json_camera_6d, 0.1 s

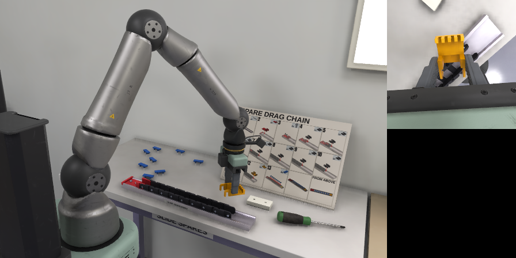R 121 182 1042, -2 94 33, 28 32 -90, 42. Base. Camera 603, 2 -95 -32
{"arm": {"position": [0.121, 0.182, 1.042], "rotation": [0.959, -0.073, 0.274, 0.283, 0.321, -0.904], "gripper": 0.042}, "base": [0.000, 0.000, 0.000]}

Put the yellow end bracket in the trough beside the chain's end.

{"arm": {"position": [0.123, 0.184, 1.035], "rotation": [0.990, -0.024, 0.138, 0.138, 0.328, -0.935], "gripper": 0.032}, "base": [0.000, 0.000, 0.000]}
